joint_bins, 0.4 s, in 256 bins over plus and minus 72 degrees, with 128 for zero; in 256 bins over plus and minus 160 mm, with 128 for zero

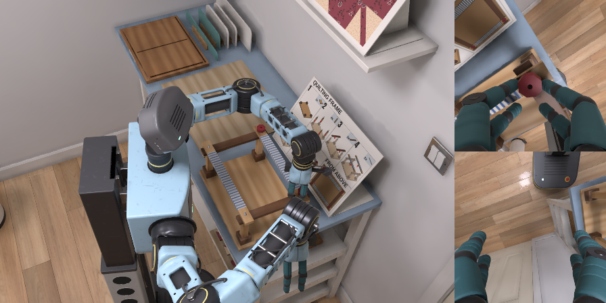R joints -12 125 34 123 128 -86 -44, 360 -251 1137, 0 0 -100, 0 100 0, 112, tips 19 -66 131, 19 66 131, -19 66 131, -19 -66 131. L joints 84 26 -77 97 85 -100 142, 462 61 1008, 0 0 -100, -29 -96 0, 27, tips 19 21 131, 19 -22 132, -19 -20 131, -19 20 131. Torso joints 711. Base. Camera 123 -807 2259, 8 64 -76, 99 -11 1

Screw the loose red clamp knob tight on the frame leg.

128 128 128 128 128 128 128 255 128 128 128 128 128 128 128 128 128 128 128 128 129 129 127 124 129 129 34 20 128 116 123 128 145 120 128 143 121 128 113 122 128 128 128 128
